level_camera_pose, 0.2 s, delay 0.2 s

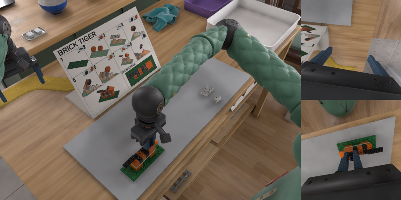R -17 736 475, 0 100 0, -67 -1 -74, 15. L -402 564 570, 0 100 0, -76 0 -64, 110. Camera 829, -1 74 67, 100 2 0
R496684369500600500433499426015 L399641392500600500424500436110

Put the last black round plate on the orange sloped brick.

R496684369500600500433500426027 L400641392500600500424500436110
